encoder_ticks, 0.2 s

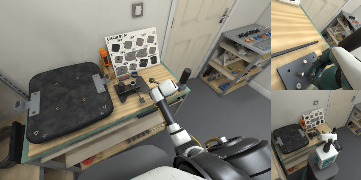R joints 6 15 99 -19 -80 55, 451 -401 44, 4 -6 -100, 59 -81 7, 2, tips 15 37 124, 24 56 126, 6 52 125, -10 41 59, -22 41 54. Torso joints 381. Base. Head -20 50. Camera 72 -30 677, 59 -22 -78, -34 -94 0
2120,2213,3172,1833,1141,2675,2,15,37,124,24,56,126,6,52,125,-10,41,59,-22,41,54,381,0,0,2048,1821,2617

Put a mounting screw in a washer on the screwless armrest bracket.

2120,2213,3172,1833,1140,2675,0,16,43,122,23,52,124,6,50,124,-10,41,59,-21,40,54,381,0,0,2048,1822,2617
